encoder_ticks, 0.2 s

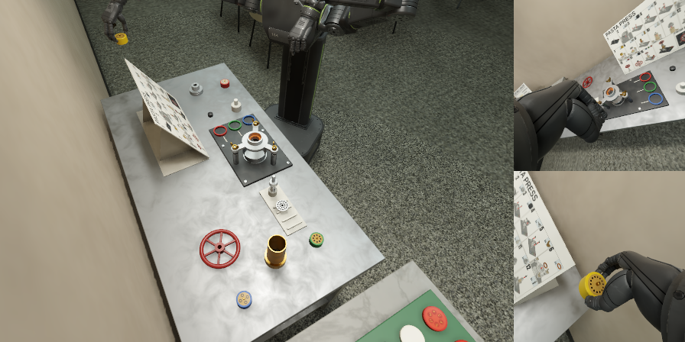R joints 123 49 -116 43 108 -68 -5, 635 -492 322, 0 0 -100, 100 -8 0, 39, tips 13 15 104, 20 67 105, 5 66 105, -9 36 47, -18 35 43. L joints 147 54 -113 121 99 -73 56, 441 167 344, 0 -1 -100, -99 16 0, 0, tips 18 -37 67, 15 -39 104, 5 -37 62, -8 -34 55, -19 -33 50. Torso joints 590. Base. Camera 1337 524 916, -52 -30 -80, -49 87 0
3444,2602,725,2535,3273,1276,1996,39,13,15,104,20,67,105,5,66,105,-9,36,47,-18,35,43,3716,2661,767,3422,3179,1212,2687,0,18,-37,67,15,-39,104,5,-37,62,-8,-34,55,-19,-33,50,590,0,0,2048

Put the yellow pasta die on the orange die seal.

3444,2602,725,2534,3273,1276,1996,24,15,32,100,19,56,103,5,57,103,-9,35,47,-18,35,43,3715,2661,767,3422,3179,1212,2687,0,18,-37,67,14,-40,105,5,-37,63,-8,-34,55,-19,-33,50,590,21,50,2010
